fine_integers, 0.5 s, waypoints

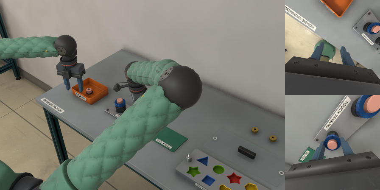R 666 -330 62, 0 0 -100, 87 49 0, 48. L 636 -49 164, 0 0 -100, 0 -100 0, 52. Camera -425 -770 1042, 74 29 -60, 32 -95 -6
66606,-32986,6204,-15906,-27089,55,4772,63607,-4944,16439,-31396,37,54,5231

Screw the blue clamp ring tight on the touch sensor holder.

66641,-32997,6197,-20246,-24000,72,6172,63620,-4990,16432,-31398,44,51,5231
